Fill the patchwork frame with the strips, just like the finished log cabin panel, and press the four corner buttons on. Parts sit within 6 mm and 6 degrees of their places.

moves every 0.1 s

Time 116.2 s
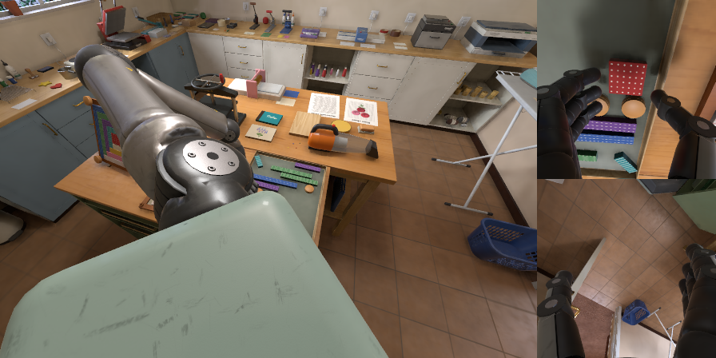C552 R616569189500600500456500590126t500425645i523574647m500574647r477574647e567487132 L475666363503600499405504531058t500538645i523463646m500463647r477463647e421541352 E564552

L498500499500500500500
hold
hold
L501511499
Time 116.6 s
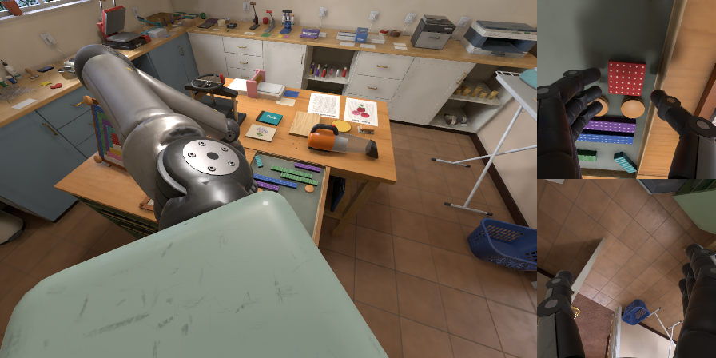C552 R616569189500600500456500590126t500425645i523574647m500574647r477574647e567487132 L475666363503600499405503531058t500538645i523463646m500463647r477463647e421541352 E564552

L502520499
L501518499
L499512500
L499509499
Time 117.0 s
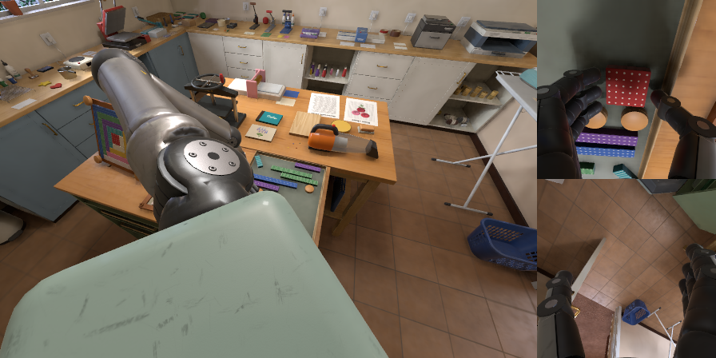C552 R616569189500600500456500590126t500425645i523574647m500574647r477574647e567487132 L475673363503600499405503531058t500538645i523463646m500463647r477463647e425543355 E564552

L500507499
L500508499
L500508499
L500505499
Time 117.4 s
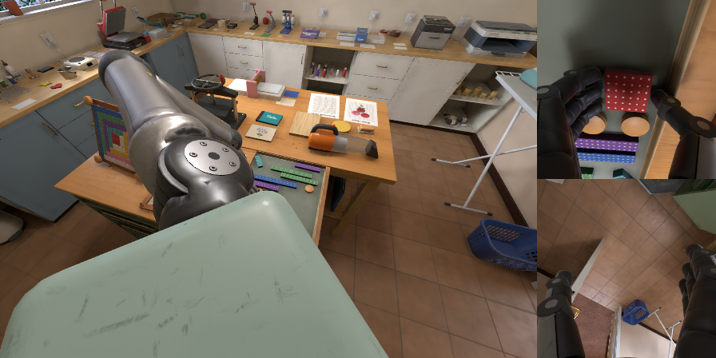C552 R616570189500600500456500590126t500425645i523574647m500574647r477574647e567487133 L476675363502600499405503531058t500538644i523463646m500463647r477463647e427544357 E564552

Lt500497501i500503501m500504500r500504500
Lt500495501i500505500m500505500r500505500
Lm500505500r500505500
Li500505500m500505500r500505500
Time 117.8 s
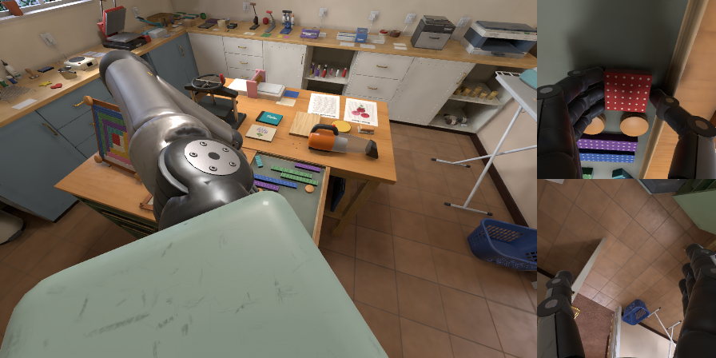C552 R616570189500600500456500590126t500425645i523574647m500574647r477574647e567487133 L475675363502600500405502531052t500537645i523466647m500467647r477467647e427545357 E564552

L501502499t500495500i500505500m500505500r500505500
L501498499i500505500m500505500r500505500
L501486498t500499500i500505500m500505500r500505500e488496490
L500468497t500497499i500501499m500502499r500502499e480489482
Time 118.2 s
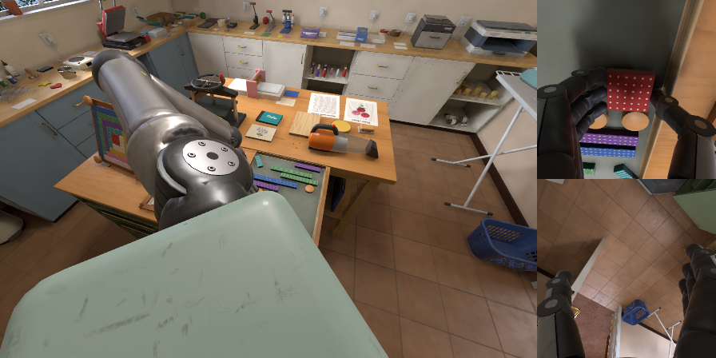C552 R616569189500600500456500590126t500425645i523574647m500574647r477574647e567487132 L476672362503600499405503532048t500536645i523470647m500470647r477470647e425544355 E564552

L499467497t500492499i500503499m500503499r500503499e481488482
L498483498t500487498i500504499m500504499r500504499
hold
Lt500488498i500506499m500506499r500506499
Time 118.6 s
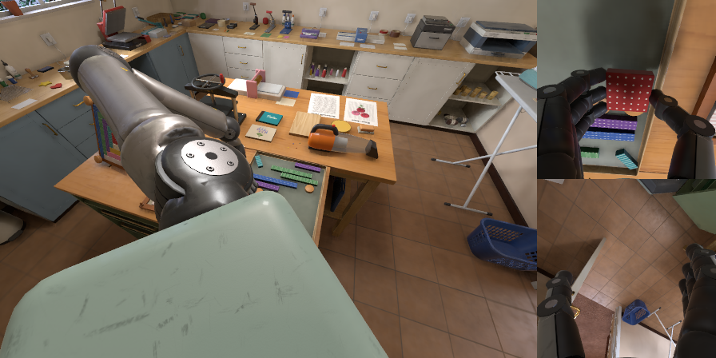C552 R616569189500600500456500590126t500425645i523574647m500574647r477574647e567487133 L476663362503600499405503531047t500535645i523470646m500470647r477470647e420541351 E564552

hold
hold
hold
hold
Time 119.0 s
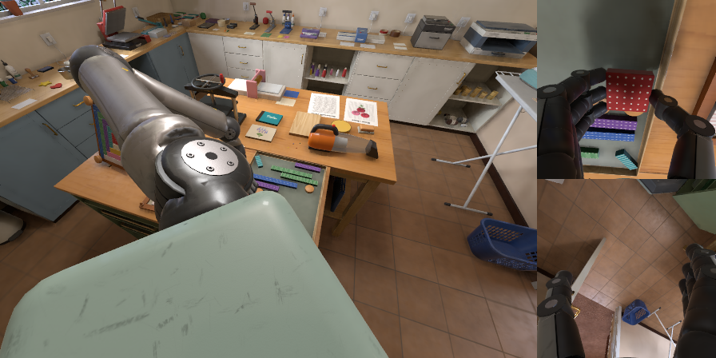C552 R616569189500600500456500590126t500425645i523574647m500574647r477574647e567487133 L476663362503600499405503531047t500535645i523470646m500470647r477470647e420541351 E564552

hold
L483500504500510499500
L465499509499521497500
L458498511499525497500
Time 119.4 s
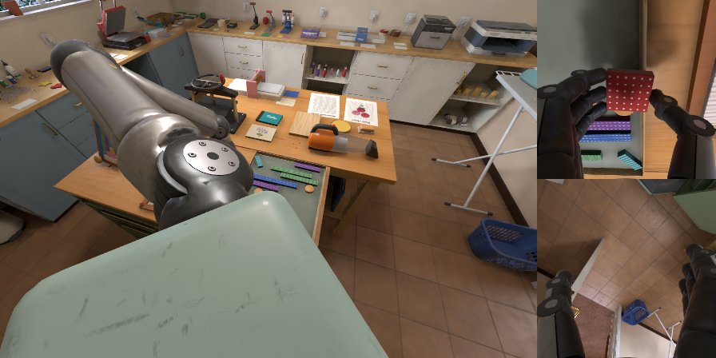C552 R616569189500600500456500590126t500425645i523574647m500574647r477574647e567487132 L466663365505600497413506550047t500535645i523470646m500470647r477470647e417537347 E564552

L460497513498526497500
L462497512498525498500e492489488
L463497512498525498500
L463498511498525498500
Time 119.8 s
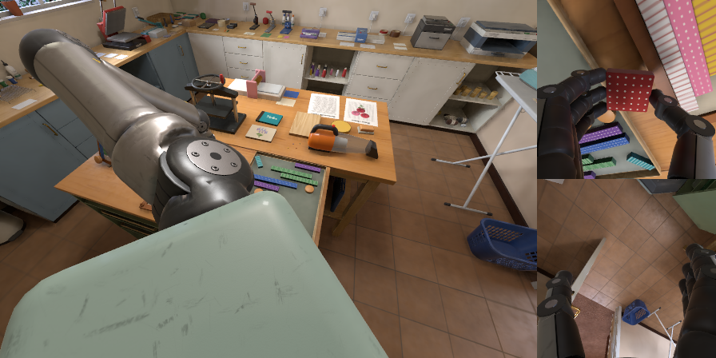C552 R616570189500600500456500590126t500425645i523574647m500574647r477574647e567487132 L450662370507599492438511578047t500535645i523470646m500470647r477470647e413532341 E564552

L462500511498525498500
L462501512497525498500
L461502512497525499500
L461502512497525499500
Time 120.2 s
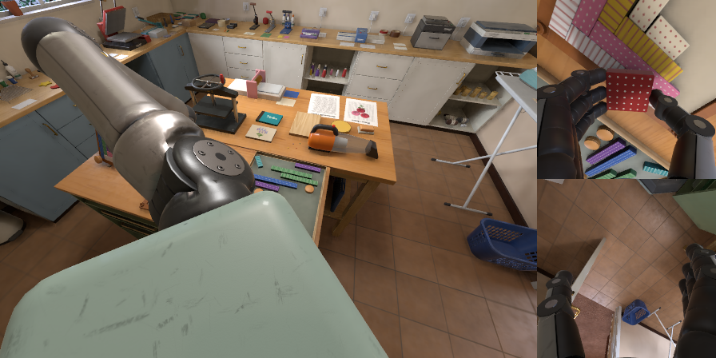C552 R616570189500600500456500590126t500425645i523574647m500574647r477574647e567487132 L433662375505599485471516594047t500535645i523470646m500470647r477470647e416529343 E564552

L461502510497525500500
L461502510497526500500e510502511
L463502510498525500500
L462503511497525500500
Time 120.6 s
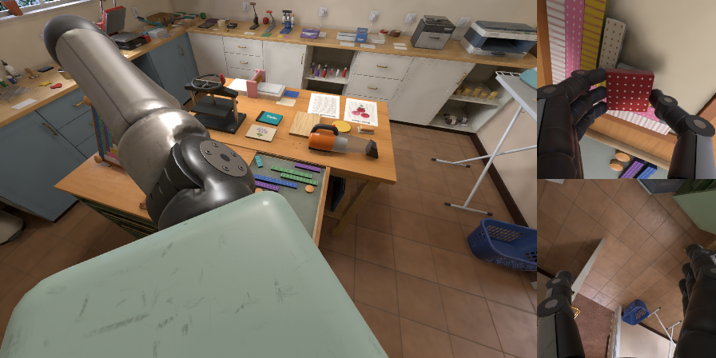C552 R616570189500600500456500590126t500425645i523574647m500574647r477574647e567487132 L417662380499598480509520598047t500535645i523470646m500470647r477470647e421529348 E564552

L464504511497523501500
L478504507499515501500
hold
L500500500
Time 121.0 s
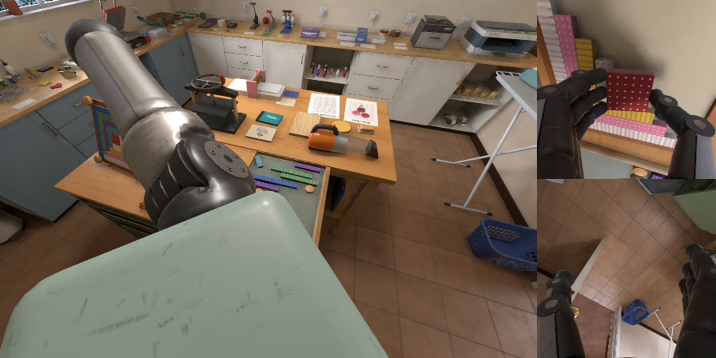C552 R616570189500600500456500590126t500425645i523574647m500574647r477574647e567487132 L409663383494597478526522594047t500535645i523470646m500470647r477470647e425531352 E564552

hold
L500502499500500500500
L500512499
L500521500
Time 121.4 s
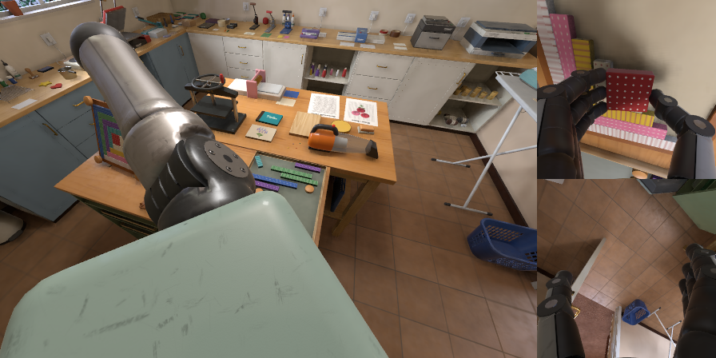C552 R616570189500600500456500590126t500425645i523574647m500574647r477574647e567487132 L409666383494597478526523594047t500535645i523470646m500470647r477470647e425533353 E564552

L500520499500499500500
L500515499
L502509498
L503505497
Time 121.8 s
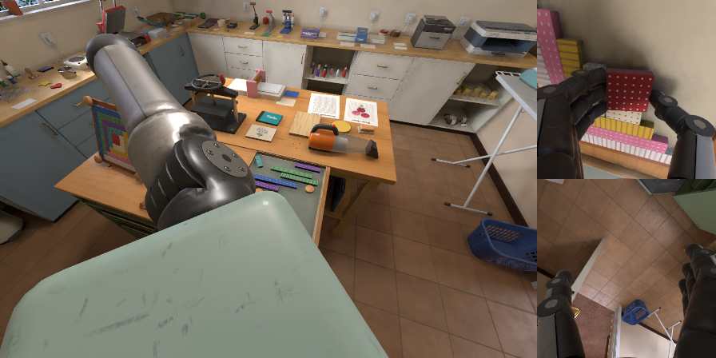C552 R616570189500600500456500590126t500425645i523574647m500574647r477574647e567487132 L409672383495597478525523594047t500535645i523470646m500470647r477470647e427538356 E564552

L504502497
L505502498
hold
L503501499t500491498i500504499m500505499r500505499
Lt500497500i500501500m500502500r500502500
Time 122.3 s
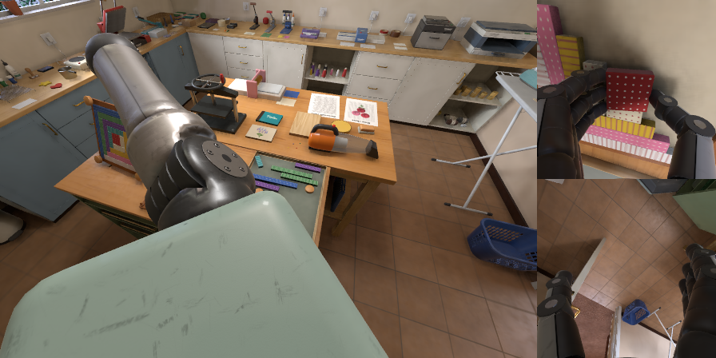C552 R616570189500600500456500590126t500425645i523574647m500574647r477574647e567487132 L410672382494597478525522594047t500535645i523470646m500470647r477470647e427537356 E564552

Lt500501500i500499500m500499500r500499500
L502500499
L502499499t500501500i500499500m500499500r500499500
L501498499t500501500i500499500m500499500r500499500
L500497499t500503500i500497500m500497500r500497500
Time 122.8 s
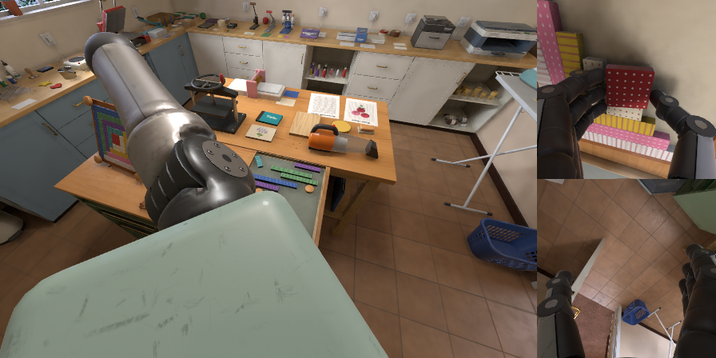C552 R616570189500600500456500590126t500425645i523574647m500574647r477574647e567487132 L411671382494597478525522594050t500537645i523468647m500468647r477469647e427537355 E564552

L499498497t500506500i500494500m500494500r500493500
L499499495500499500500t500504500
L499500494t500502500
L499501493t500499500
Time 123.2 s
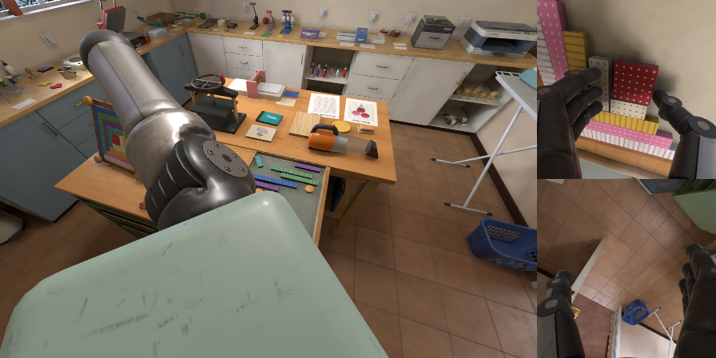C552 R616570189500600500456500590126t500425645i523574647m500574647r477574647e567487132 L410670381495597478524522594059t500541645i523463647m500464647r477463647e426536355 E564552

L499501493
L499500494
L499500496
hold
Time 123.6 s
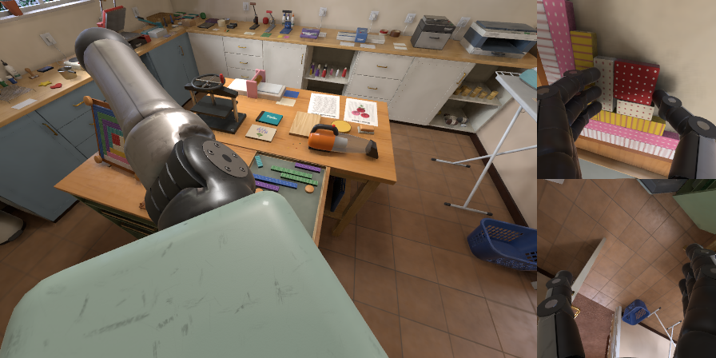C552 R616570189500600500456500590126t500425645i523574647m500574647r477574647e567487132 L410670379495597478524522594060t500541645i523463646m500463647r477462647e425535354 E564552

hold
L501500501
L502499504
L502493504e497498497
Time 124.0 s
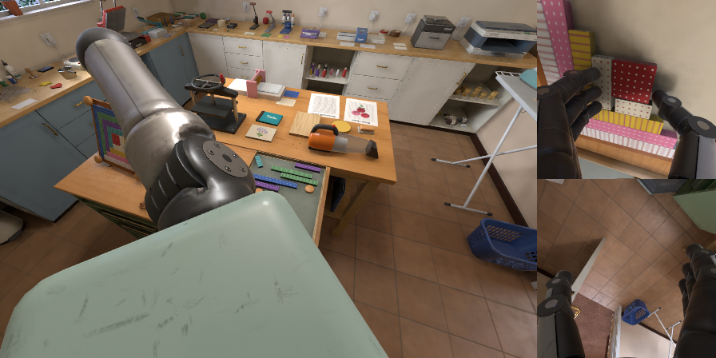C552 R616570189500600500456500590126t500425645i523574647m500574647r477574647e567487132 L411670380495597478524523594059t500540645i523463646m500463647r477462647e426535354 E564552

L501486502
L500481498502500499500
L499480495504500499500
L499487496
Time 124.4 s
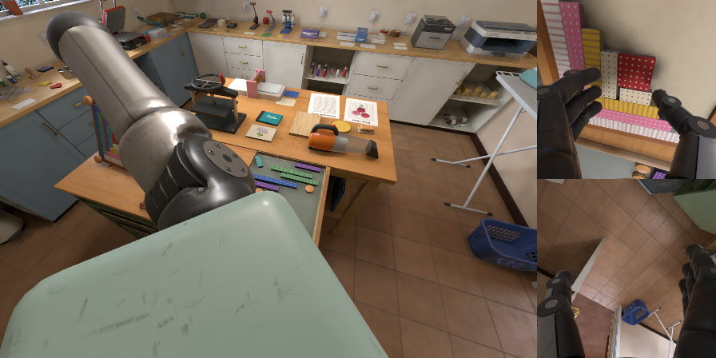C552 R616569189500600500456500590126t500425645i523574647m500574647r477574647e567487132 L411662379495598482524519595059t500540645i523462646m500463647r477462647e422529349 E564552

hold
hold
hold
hold
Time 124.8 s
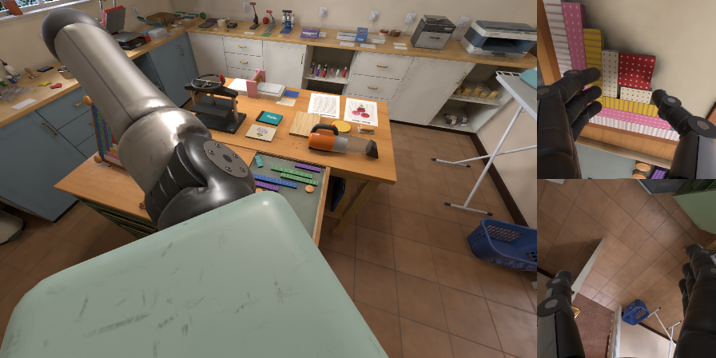C552 R616569189500600500456500590126t500425645i523574647m500574647r477574647e567487132 L411662379496598481524519595059t500540645i523462646m500463647r477462647e422527348 E564552

hold
L521498509501508500500t500496500i500503500m500504500r500504500
L543497521502516499500t500493500i500507500m500507500r500507500
L554498527503519499500t500490500i500510500m500510500r500510500e513504513
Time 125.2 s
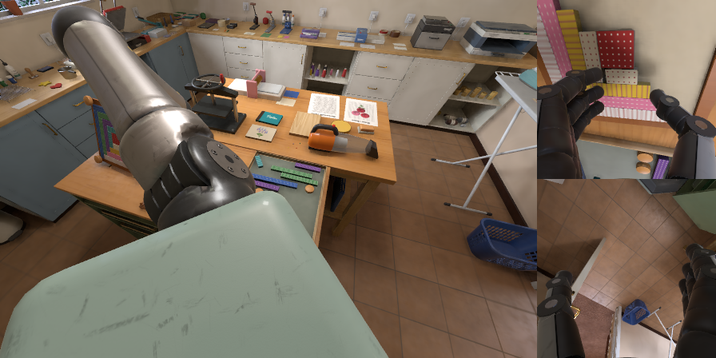C552 R616569189500600500456500590126t500425645i523574647m500574647r477574647e567487132 L422660385494599484539517591051t500536645i523466647m500467647r477466647e424527351 E564552

L556500528503519499500t500488500i500512500m500511500r500511500e513509514
L556501528503519498500t500488500i500512500m500512500r500512500e514512515
L555501526502518498500t500496499i500501500m500502499r500502499e515516516
L555501526502518498500t500493498i500503499m500504499r500504499
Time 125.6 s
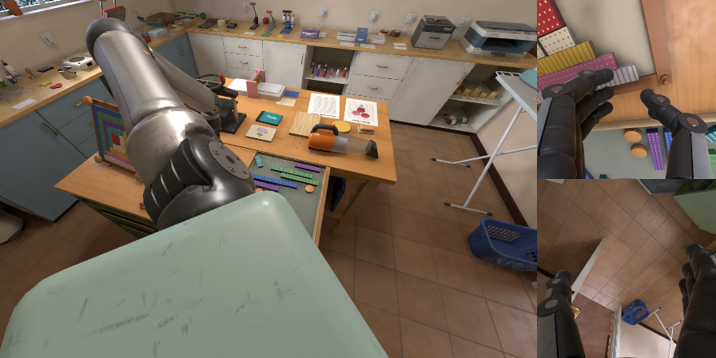C552 R616570189500600500456500590126t500425645i523574647m500574647r477574647e567487132 L447661397493599490563513577031t500526645i523476647m500477647r477476647e430532357 E564552

L555502525503519498500t500497500i500502500m500503500r500503500
L553504524503519498500t500499500i500501500m500501500r500501500
L553504524502519498500t500496499i500503500m500502500r500502500
L553505524502518498500t500498500i500502500r500502500
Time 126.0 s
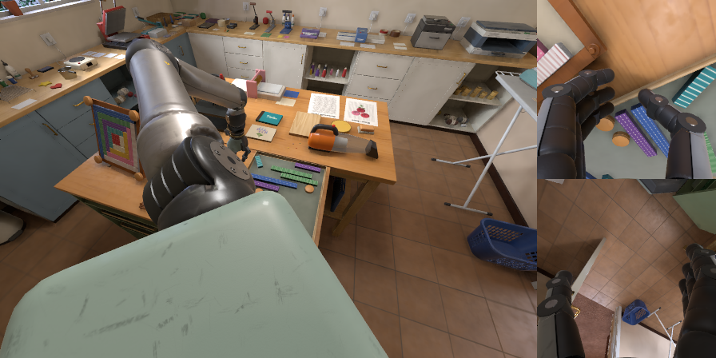C552 R616570189500600500456500590126t500425645i523574647m500574647r477574647e567487132 L470662408494600495582508556026t500522644i523478646m500479646r477478646e439542364 E564552

L552506524502518498500i500501500r500501500
L551507525502518497500t500495499i500502499m500503499r500503499
L547506524501517497500t500501500i500499500m500500501r500501500
L529504515501511498500t500497500i500502500m500502500r500502500
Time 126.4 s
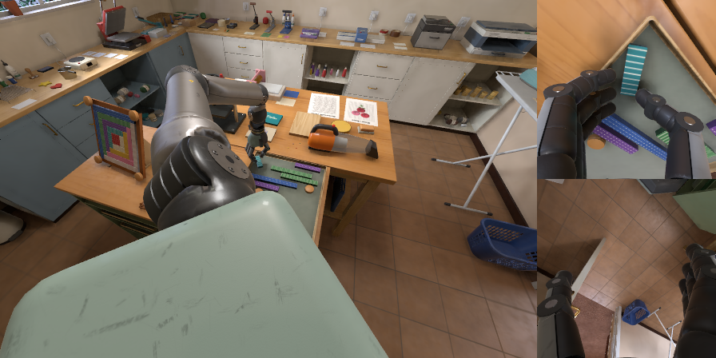C552 R616570189500600500456500590126t500425645i523574647m500574647r477574647e567487132 L491664418497600498594504534022t500520644i523479646m500480647r477481646e451556369 E564552

L510502505t500502501i500500501m500499501r500499501
hold
Lr500499500
hold
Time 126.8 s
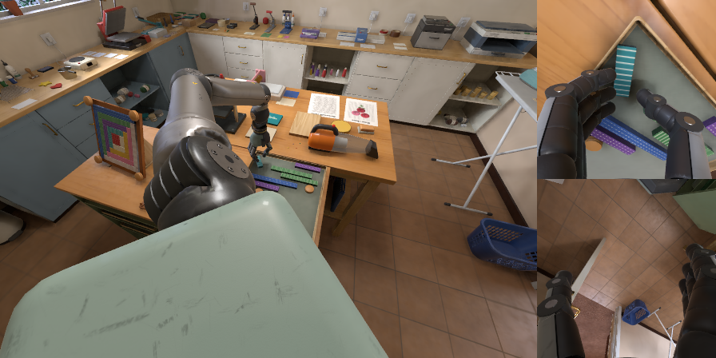C552 R616570189500600500456500590126t500425645i523574647m500574647r477574647e567487132 L492664419497600498595503532023t500521645i523480647m500480647r477480647e453558370 E564552

hold
L487499492499500503500t500504500i500497500m500497500r500497500
L474498484498500506500t500506500i500495500m500495500r500495500
L469498482498500507500r500495500
